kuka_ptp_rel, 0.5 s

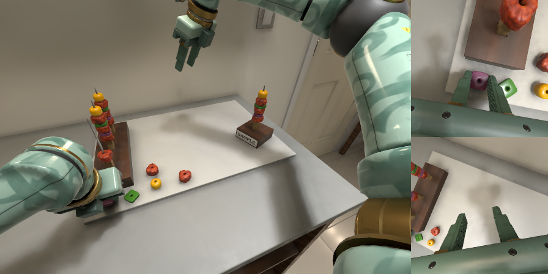R joints 141 47 -112 75 -98 92 -22, 645 -326 250, 40 15 -90, 34 -94 0, 44. L joints 87 15 -75 110 95 -121 -68, 514 -8 35, 41 -11 -90, -26 -96 0, 27. Torso joints 217. Base. Head -37 39. Camera 190 -52 402, 62 -47 -62, -61 -80 0

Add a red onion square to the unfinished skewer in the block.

R: PTP_REL {A1 -0.09, A2 -0.01, A3 0.00, A4 0.02, A5 0.00, A6 -0.08, A7 0.05}
L: PTP_REL {A1 10.53, A2 -3.24, A3 4.01, A4 -6.29, A5 12.87, A6 -4.86, A7 0.88}
L: GRIP(22.7)
